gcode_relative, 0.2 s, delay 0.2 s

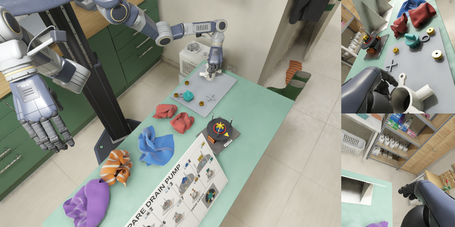R 544 -59 527, 0 0 -100, 100 0 0, 96, tips 15 -12 123, 21 106 124, 4 106 125, -13 107 122, -28 104 102. L 182 631 64, 0 0 -100, -81 59 0, 49, tips 15 -3 125, 15 -91 126, 6 -43 74, -10 -40 66, -22 -39 60. Base. Camera 929 82 966, -54 20 -82, 44 90 -7

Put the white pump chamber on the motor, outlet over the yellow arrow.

T2 G91 G1 X0.0 Y0.0 Z0.0 A0.0 B0.0 C0.0 S40.6
T2 M100 (thumb) -0.1 -6.4 0.0
T2 M100 (index) 0.0 6.3 0.0
